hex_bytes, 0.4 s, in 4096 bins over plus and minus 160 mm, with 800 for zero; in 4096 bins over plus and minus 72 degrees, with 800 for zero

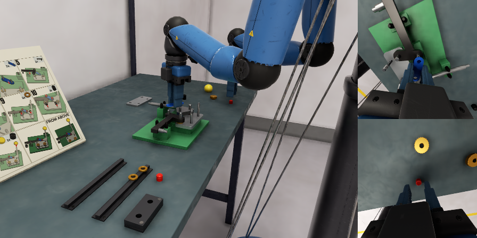R 231 330 1135, 0 100 0, 43 0 90, 32. L -4 286 859, 0 100 0, -57 0 82, 19. Base. Camera 379, 1 37 93, 100 -3 0

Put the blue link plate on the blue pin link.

800800800800800800A828277F184E800800800D76800800800
